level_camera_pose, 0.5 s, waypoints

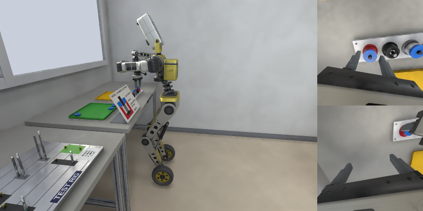R -247 277 1811, 0 100 0, -5 0 -100, 110. L -209 388 1631, 0 100 0, -47 0 -88, 54. Base. Camera 449, 0 34 94, 100 0 0
R438569703500600500495500400110 L448597658500600500453500412054 B500500500

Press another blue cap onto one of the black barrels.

L448593658
